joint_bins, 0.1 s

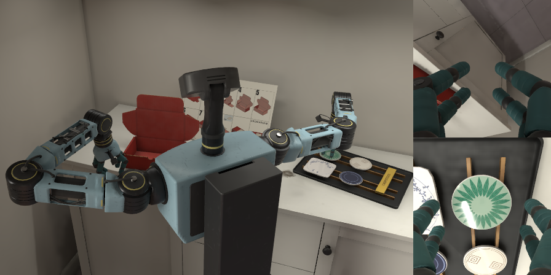R joints 110 100 -111 59 88 -87 24, 267 -729 59, 0 0 -100, 44 -90 0, 98, tips 19 -57 131, 19 57 131, -19 57 131, -19 -57 131. L joints 109 69 -95 130 101 -83 -30, 392 190 172, 14 -17 -98, 3 99 -17, 28, tips 19 22 131, 19 -22 131, -19 -23 131, -19 22 131. Torso joints 726. Base. Camera -848 548 1056, 74 -44 -51, -50 -87 1

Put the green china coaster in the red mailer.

126 127 123 127 132 134 128 224 128 128 128 128 128 128 128 128 128 128 128 128 128 128 128 128 128 128 128 63 128 128 128 128 128 128 128 128 128 128 128 128 128 128 128 128
